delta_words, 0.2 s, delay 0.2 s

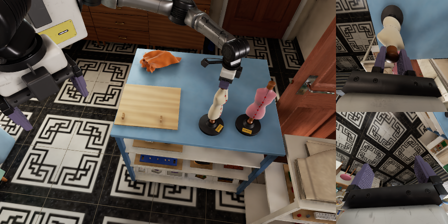R -197 300 231, 0 100 0, 73 0 68, 94. L 247 685 636, 0 100 0, 36 0 93, 28. Base. Camera 1029, 1 82 58, 100 -1 0

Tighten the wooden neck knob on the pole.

R right 0 L left 1 down 1 cw 52 close 11 B500500500
